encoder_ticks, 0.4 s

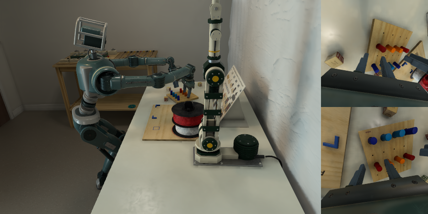R joints 85 19 -82 42 -84 85 -158, 631 -162 64, -1 25 -97, -1 97 25, 55. L joints 85 3 -84 32 -76 77 26, 631 7 66, 0 -42 -91, -1 -91 42, 35. Torso joints 297. Base. Camera -193 -1661 786, 34 83 -44, 91 -40 -6
3011,2264,1113,2526,1087,3018,245,55,3010,2080,1095,2418,1184,2921,2346,35,297,0,0,2048

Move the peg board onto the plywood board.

2975,2251,1107,2510,1078,2980,234,55,2972,2071,1089,2405,1175,2881,2327,35,297,0,0,2048
